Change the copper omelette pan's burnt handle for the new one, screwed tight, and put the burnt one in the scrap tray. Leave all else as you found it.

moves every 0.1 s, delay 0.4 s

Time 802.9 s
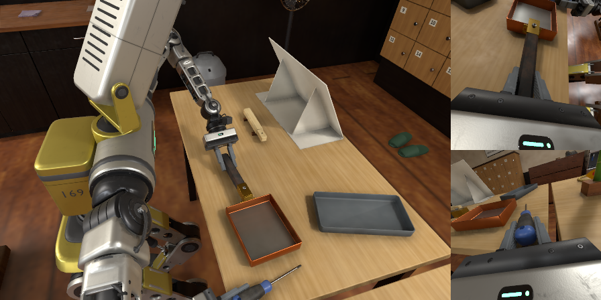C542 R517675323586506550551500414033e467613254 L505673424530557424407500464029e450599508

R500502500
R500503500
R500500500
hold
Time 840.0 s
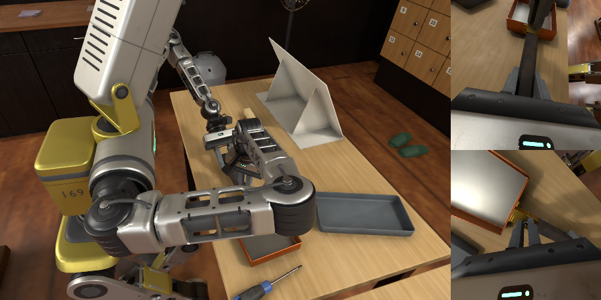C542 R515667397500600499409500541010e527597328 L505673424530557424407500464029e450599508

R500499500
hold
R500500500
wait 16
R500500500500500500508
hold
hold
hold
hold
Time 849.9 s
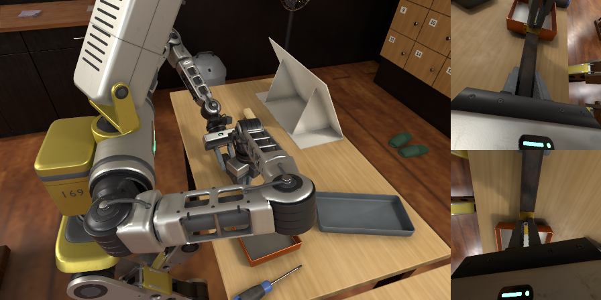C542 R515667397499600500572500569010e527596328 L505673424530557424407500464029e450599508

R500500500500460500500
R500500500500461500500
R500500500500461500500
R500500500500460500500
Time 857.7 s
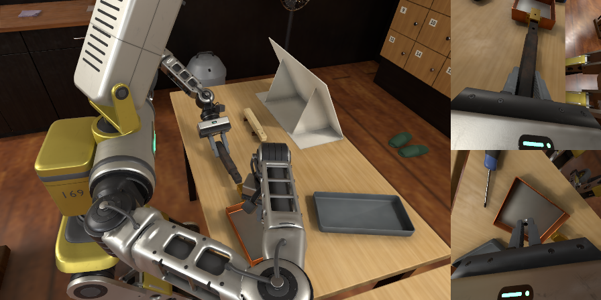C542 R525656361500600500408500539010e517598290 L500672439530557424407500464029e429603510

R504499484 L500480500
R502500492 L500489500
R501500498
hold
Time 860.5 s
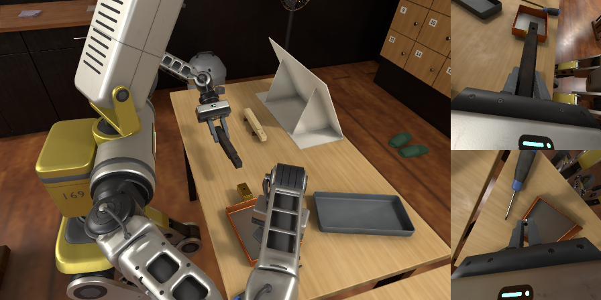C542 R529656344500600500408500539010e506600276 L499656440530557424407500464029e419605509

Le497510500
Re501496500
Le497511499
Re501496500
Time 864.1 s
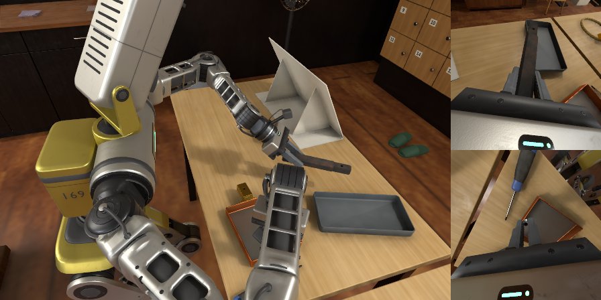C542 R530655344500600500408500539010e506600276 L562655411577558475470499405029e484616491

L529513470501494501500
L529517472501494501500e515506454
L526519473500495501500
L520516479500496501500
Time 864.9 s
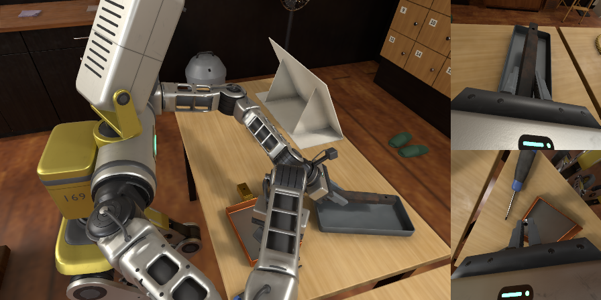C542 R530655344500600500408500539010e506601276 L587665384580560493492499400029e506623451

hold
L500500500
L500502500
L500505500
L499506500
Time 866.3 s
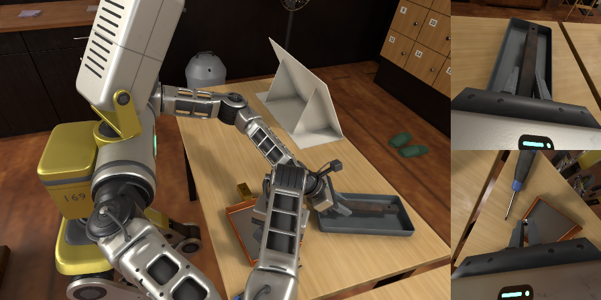C542 R530655344500600500408500539010e506601276 L590671381580560494493500400029e506627444

L500506500
L500505500
L500505500
L500504500
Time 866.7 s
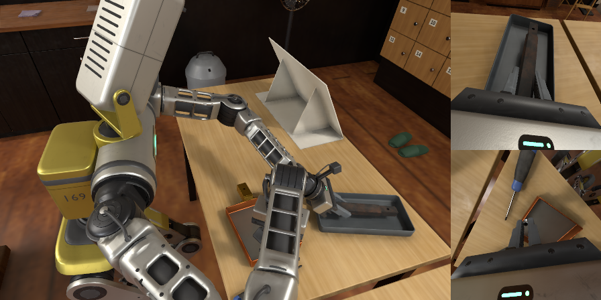C542 R530655344500600500408500539010e506601276 L590673381580560494493500400029e506628443

L500503500
L500502500
L500503500
L500503500
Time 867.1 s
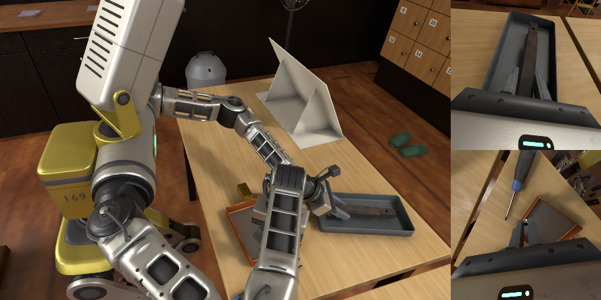C542 R530655344500600500408500539010e506601276 L590676381580560494493500400029e506629443

L500503500
hold
L500500500
hold
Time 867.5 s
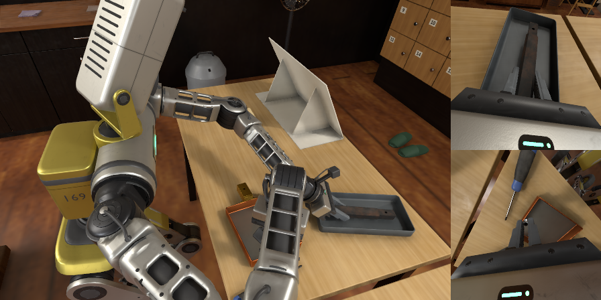C542 R530655344500600500408500539010e506601276 L590677381580560494493500400029e506630443

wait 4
L500500500500500500525
hold
hold
L500499500
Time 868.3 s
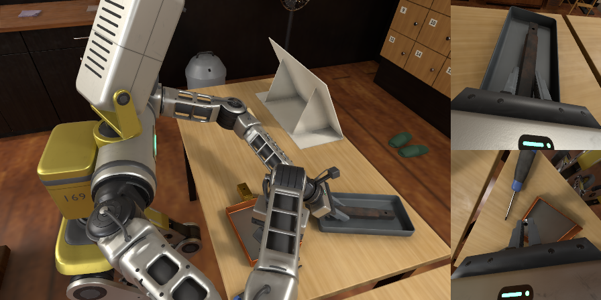C542 R530655344500600500408500539010e506601276 L590678381580560494493500400029e506630443

hold
hold
hold
L499493500
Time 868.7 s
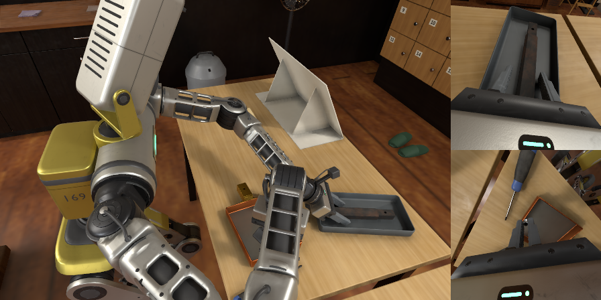C542 R530655344500600500408500539010e506601276 L590678381580560494493500400054e506630443

L499484500500499500504
L499477500
L499474501500500500500
L497476501500502500500
L495480502500504500500
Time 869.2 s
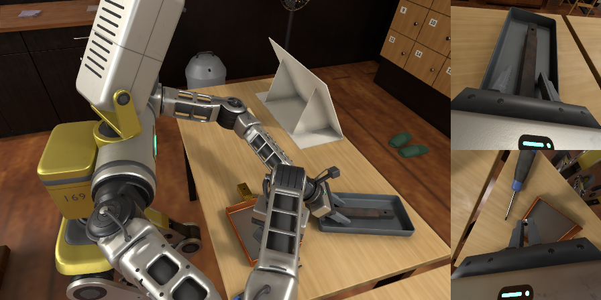C542 R530655344500600500408500539010e506601276 L590677381580560494493500400054e506630443

L490485508500507499500
L485486516500509499500
L479488525500510499500
L474489532500510499500e482491552
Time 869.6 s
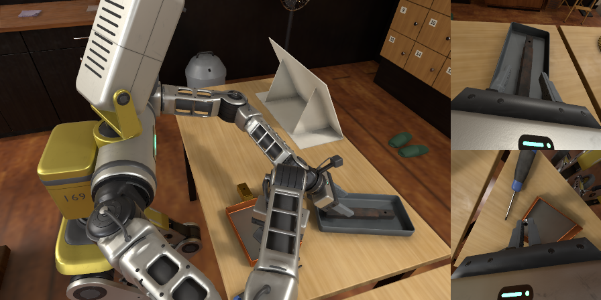C542 R530655344500600500408500539010e506601276 L589666381580560494493500400058e507625445

L471491539500510499500
L469492542500510500504
L470494543499511500500e464491553
L471495542499511499500
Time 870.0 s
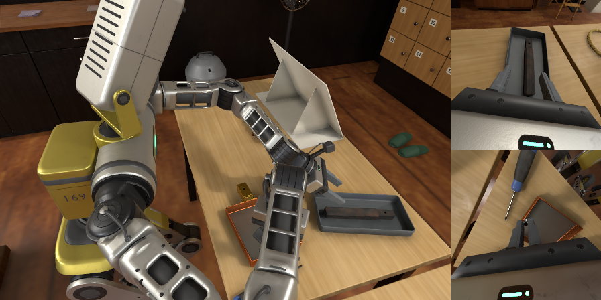C542 R530655344500600500408500539010e506601276 L582660388579559484481500402058e504622460

L474498540500511499497
L477500537500512500500
L480502536500513501500e461485529
L480502536500513501500
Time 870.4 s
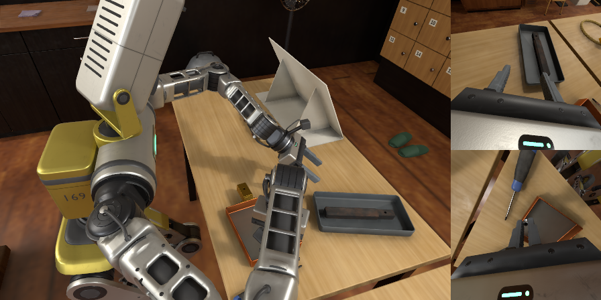C542 R530656344500600500408500539010e506601276 L570656406577558472466500406062e491618483

L482501535500512500500
L484502533500511500500
L486501531500510500500
L486502530500510500500e473508510
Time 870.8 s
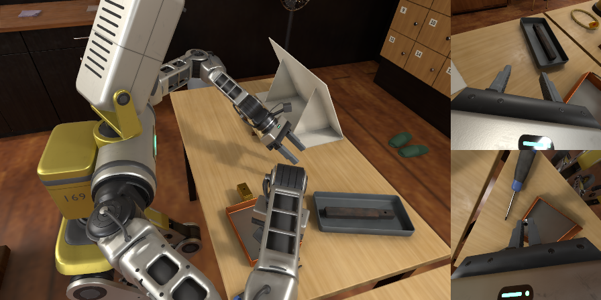C542 R530655344500600500408500539010e506601276 L559656422571557459450500414059e474614499

L486502531501511500500
L484503534501512500500
L484503537500513500500
L483504538499514500500
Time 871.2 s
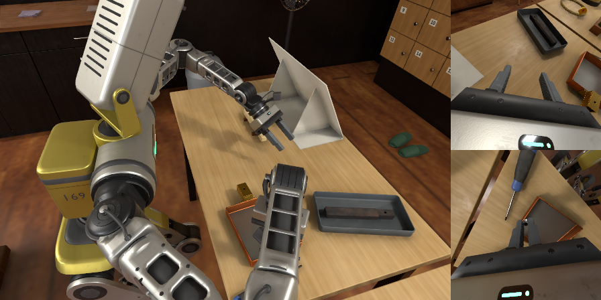C542 R530655344500600500408500539010e506601276 L552656437563557448436500423059e460609506

L484503539500514500500
L484504539500513500500
L485505538500513500500
L485506538500512499500
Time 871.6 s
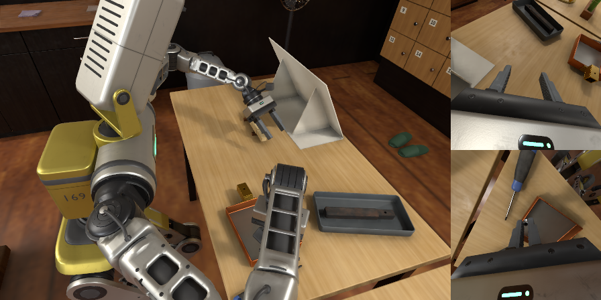C542 R530655344500600500408500539010e506601276 L546657452554558438425500434059e449614509

L485507538500510499500
L486510539500509500500
L487513538501509501500
L488515537501509501500
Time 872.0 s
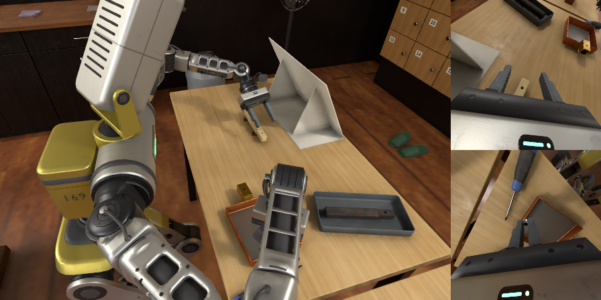C542 R530655344500600500408500539010e506601276 L540659467542557430414500448059e445616510

L489515535500508500500
L492512527500506500500
L494509517501504500500
L497504508
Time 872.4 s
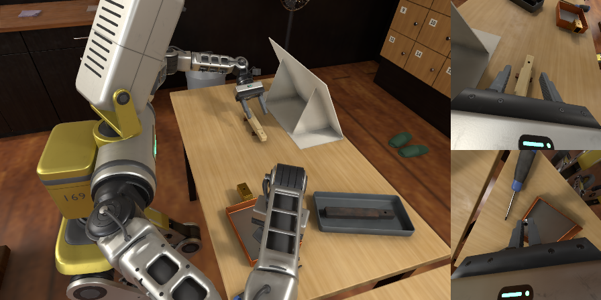C542 R530655344500600500408500539010e506601276 L533663486530557423407500464059e448618509

hold
L501500500
hold
L500501500500500500503
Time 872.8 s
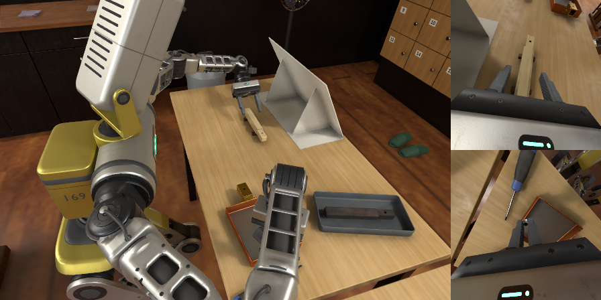C542 R530655344500600500408500539010e506601276 L529668497523557421404501472059e454621507

L500503499
L501505499500500500492
L501506499
L500506499
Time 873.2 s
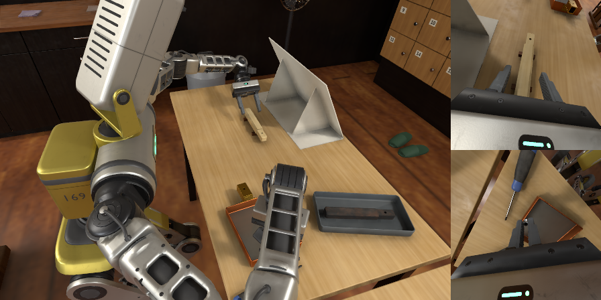C542 R530655344500600500408500539010e506601276 L529668498523557421404501473059e455621507

L500506499
L500506499500500500497
L500506500
L500505499
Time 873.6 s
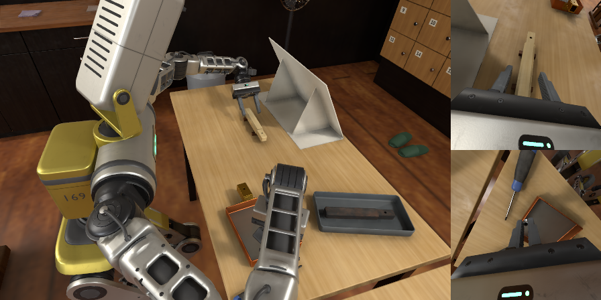C542 R530655344500600500408500539010e506601276 L529670498523557421404501473055e455622507

L501505499500500500496
L501506499e504499499
L500506499
L500505500
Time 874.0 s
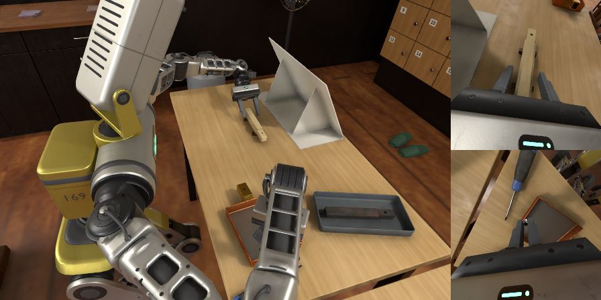C542 R530655344500600500408500539010e506601276 L529673498523557421404501473052e456623507

L500505500
L500505499
L500504499500500501503
hold
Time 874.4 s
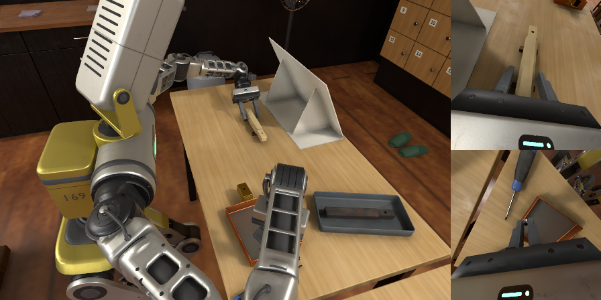C542 R530655344500600500408500539010e506601276 L529675497523557421404501473048e457623506

hold
hold
L500500500500500500503
L500500500500500500503
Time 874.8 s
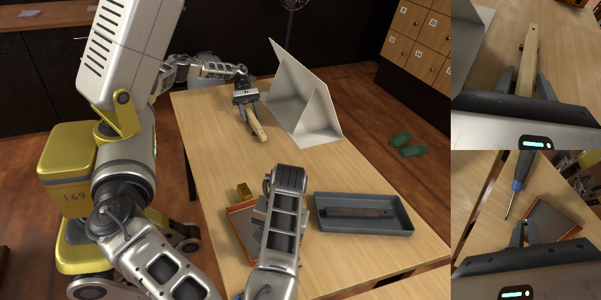C542 R530655344500600500408500539010e506601276 L529677497523557421404500473048e457624506

L500500500500500500496
hold
hold
L500500500500500500506
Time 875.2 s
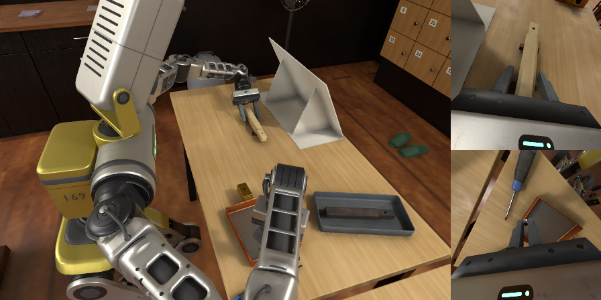C542 R530655344500600500408500539010e506601276 L529677497522557421404500473051e457624506

hold
hold
L500500500500500500487
L499500500
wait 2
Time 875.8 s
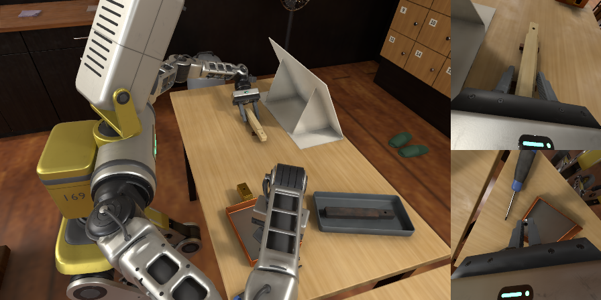C542 R530655344500600500408500539010e506601276 L529677497522557421404500473047e457624506

L500500500500500500467
hold
hold
hold
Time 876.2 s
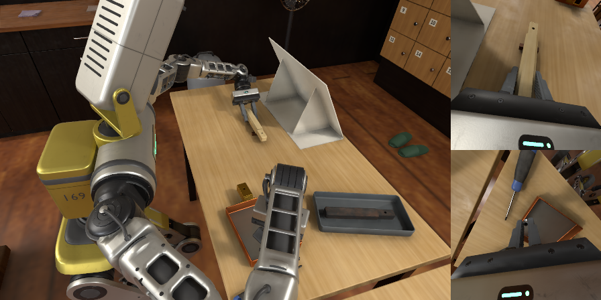C542 R530655344500600500408500539010e506601276 L529677497522557421404500473034e457624506

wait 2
L500496500
L500491500
L500487500
L500485500
L500485500
L499488499
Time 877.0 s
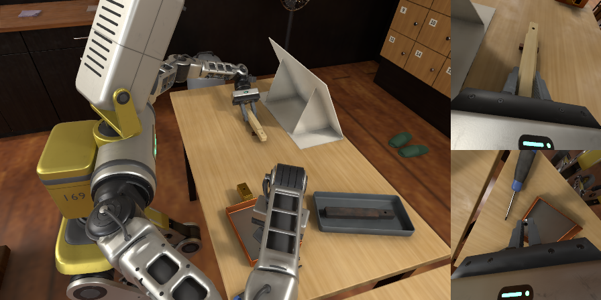C542 R530655344500600500408500539010e506601276 L529677497522557421404500473029e457623506

L496490493
L492492485499499499500
L485493474499498499500
L479494465500497500500
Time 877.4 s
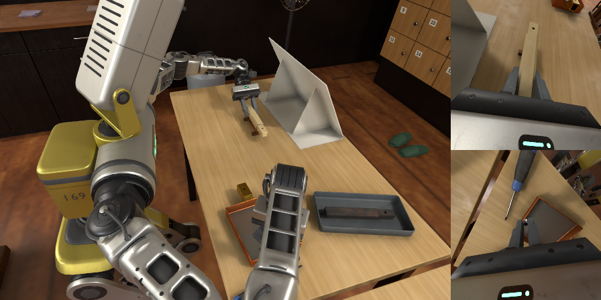C542 R530655344500600500408500539010e506601276 L529671497522558421404500473029e455621507

L476494459
L475496457499498500500
L477497458
L479498461499499500500
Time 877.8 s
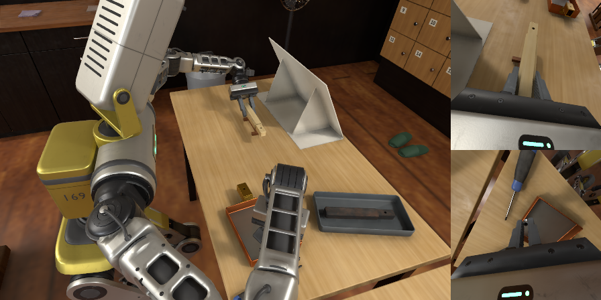C542 R530655344500600500408500539010e506601276 L525667490524557421404500471029e447619509

L481501463500499500500
L480504464500499500500
L481506463500499500500
L482507464500498500500
